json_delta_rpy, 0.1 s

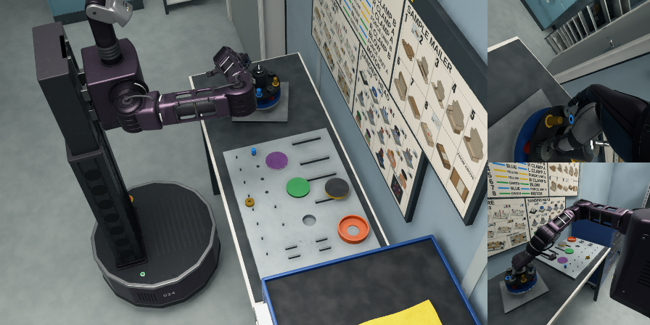R 462 102 142, 33 -7 -94, 26 97 2, 42, tips 13 2 104, 13 76 107, 5 36 63, -8 33 56, -18 33 50. Base. Camera 131 -1399 1577, 12 61 -78, 96 -28 -7

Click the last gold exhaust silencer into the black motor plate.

{"arm": {"position": {"x": 0.1, "y": 0.1, "z": -2.5}, "grip": 0.35, "thumb": {"thumb_x": 0.0, "thumb_y": 3.5, "thumb_z": -0.1}, "index": {"index_x": 0.0, "index_y": -3.4, "index_z": -0.2}}}
